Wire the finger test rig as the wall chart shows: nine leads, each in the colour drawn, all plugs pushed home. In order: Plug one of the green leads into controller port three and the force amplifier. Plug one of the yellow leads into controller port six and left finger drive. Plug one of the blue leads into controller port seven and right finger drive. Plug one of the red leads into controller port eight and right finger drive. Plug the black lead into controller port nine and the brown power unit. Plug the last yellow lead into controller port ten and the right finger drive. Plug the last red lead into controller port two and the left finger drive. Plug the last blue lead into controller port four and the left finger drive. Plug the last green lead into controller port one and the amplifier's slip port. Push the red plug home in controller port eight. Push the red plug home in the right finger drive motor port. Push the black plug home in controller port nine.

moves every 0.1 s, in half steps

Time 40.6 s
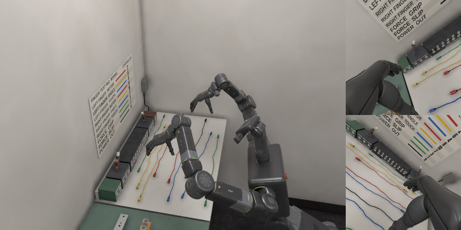C533 R543756657500600500402500520096t515488623i521606624m504606625r487607622l472604602e616761682 L485759565500600500598500480096t515512623i521394624m504394625r487393622l472396602e527744490

R502498498 L502498498
Lm500502500
Li498500500m500519499r500511501l500502501
Li496500500m500544485r500542494l502524507
Li495500500m501555462r502564467l506554496
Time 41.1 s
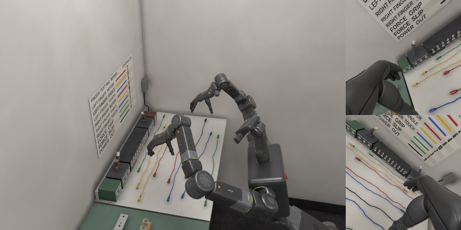C533 R543756657500600500402500520096t515488623i521606624m504606625r487607622l472604602e616761682 L485759565500600500598500480092t515512623i519394624m504416623r487409622l472402605e527744490

Lm502541456r503551448l507561468
Li498500500m502518469r502524456l504538454
Lm501504487r501504479l502511463
Lm500501493l500500484
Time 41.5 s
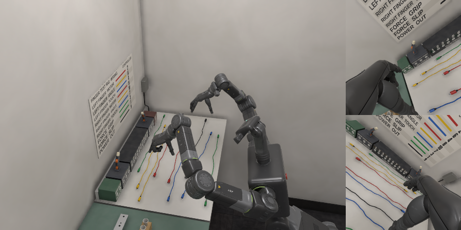C533 R543756657500600500402500520096t515488623i521606624m504606625r487607622l472604602e616761682 L485759565500600500598500480072t515512623i516395624m506456579r490461571l479461563e527744490

Lr500499495l501500494
Rm500498500
Ri498500500m500481499r500489501l500498501
Ri496500500m500456485r500458494l502476507
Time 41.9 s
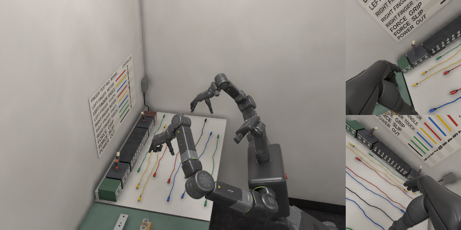C533 R543756657500600500402500520096t515488623i520606624m504594625r487600622l472602603e616761682 L485759565500600500598500480072t515512623i515394624m506456575r490460566l479461559e527744490

Ri495500500m502445462r502437467l506446496
Rm502458456r503449447l507439468
Ri498500500m502482469r502476456l505461455
Rr501496479l501489465
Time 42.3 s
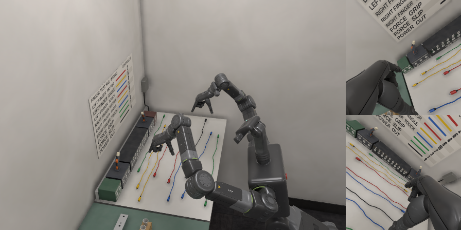C533 R543756657500600500402500520071t515488623i516604624m506544580r490540572l479538570e616761682 L485759565500600500598500480072t515512623i515394624m506457575r490460566l479461559e527744490

Rm500499494l500501483
Ri500499500m500500495r500501495
Rt500506501i500494501r500501496l501500497
Rt500511501i500489501
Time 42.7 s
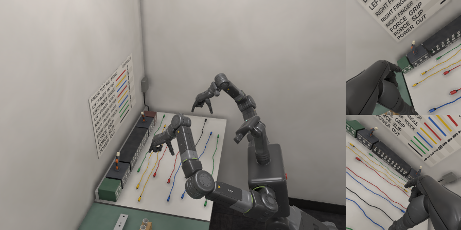C533 R543756657500600500402500520066t515491624i516601625m506544574r490540567l479539560e616761682 L485759565500600500598500480072t515512623i515394624m506457575r490460566l479461559e527744490

Rt500512501i500486498
Rt500511499i499486492
Rt500511494i500486485
Rt500513485i501488485
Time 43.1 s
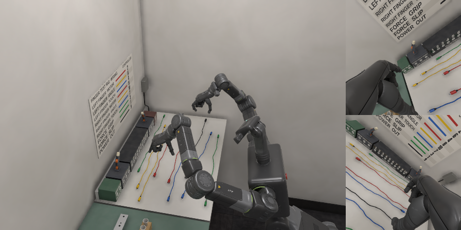C533 R543756657500600500402500520040t515507621i515580614m506544574r490540566l479539560e616761682 L485759565500600500598500480072t515512623i515394624m506457575r490460566l479461559e527744490

Rt500511484i501490491
Rt500508488i501490497
Rt501510495i501490500
Rt501510498i501490500
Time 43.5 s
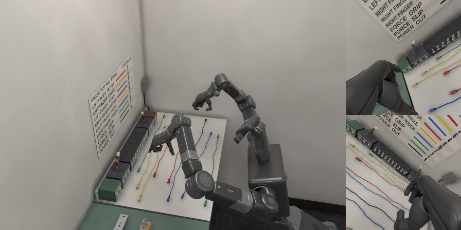C533 R543756657500600500402500520021t516520607i517568608m506544574r490540566l479539560e616761682 L485759565500600500598500480072t515512623i515394624m506457575r490460566l479461559e527744490

Rt502511500i501495500
Rt501508500i500496500
hold
Rt500498499i501496499
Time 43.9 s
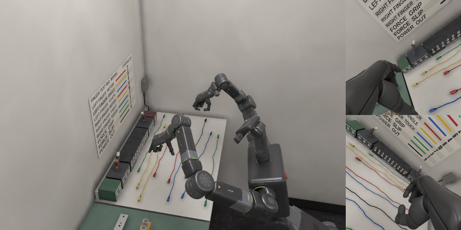C533 R543756657500600500402500520009t517530607i518564608m506544574r490540566l479539560e616761682 L485759565500600500598500480072t515512623i515394624m506457575r490460566l479461559e527744490

Rt500504497i502490495m500500498r500500497l500500498
Rt500501500i500500499m500500501r500500499l500500499
Rt500504499i500497499m500500499
Rt500500501i499505502m500500501r500500501l500500501
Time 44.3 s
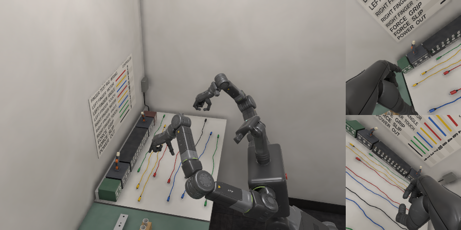C533 R543756657500600500402500520005t517532606i518559606m506544574r490540565l479539559e616761682 L485759565500600500598500480072t515512623i515394624m506457575r490460566l479461559e527744490

Rr500500501
hold
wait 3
R501496496
R503494496
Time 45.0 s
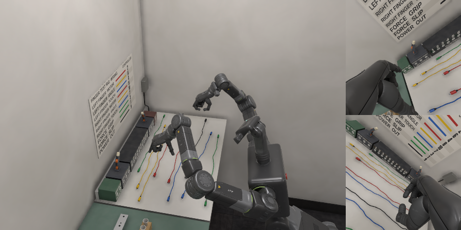C533 R543756657500600500402500520007t517532606i518562607m506543574r490540566l479539560e616761682 L485759565500600500598500480072t515512623i515394624m506457575r490460566l479461559e527744490

R503494496
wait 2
R501496496
R503490496 L504490498
R505478495e494492501 L505478495e499498508
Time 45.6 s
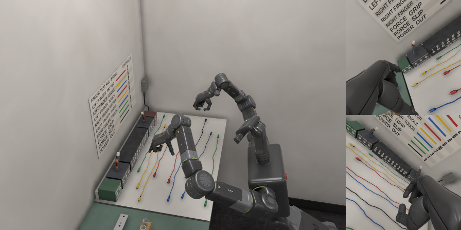C533 R544755657500600500402500520007t517532606i518562607m506543574r490540566l479539560e616760682 L485759565500600500598500480072t515512623i515394624m506457575r490460566l479461559e527744490

R508466497500500502500e494482501 L507466495500500502500e499492510
R506458497e500468498 L506456497e504482512
R506452497e499462496 L506450497e508474513
R504444498e493456495 L504444498e510470517
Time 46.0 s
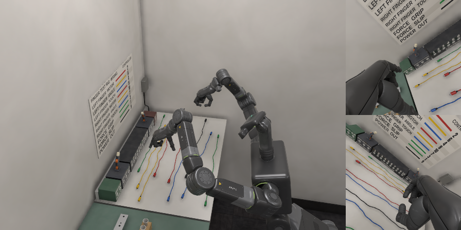C533 R545747657499600500402499520007t517532606i518562607m506543574r490540566l479539560e615755682 L486751565499600500598501480072t515512623i515394624m506457575r490460566l479461559e527740492

R500442498e495452495 L502442498e512462515
R499446496e501450494 L499446496e514460512
R501454496e505456495 L499456496500500502500e511464509
R501456496502500502500e503460496 L502458498e511466509
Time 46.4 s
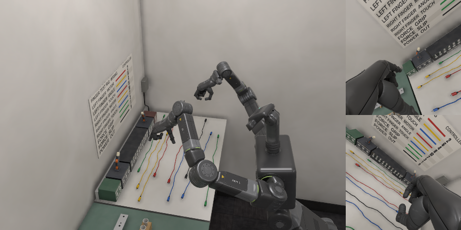C533 R545737656499600500402500520007t517532606i518562607m506543574r490540566l479539560e615745680 L486740565499600500598501480072t515512623i515394624m506457575r490460566l479461559e530733494

R502460498e504464498 L502462498e511468507
R502458498e504460498 L502458498e511466509
R502452498e503456496 L502454498e511462511
R502454498e503456496 L502454498e511462511
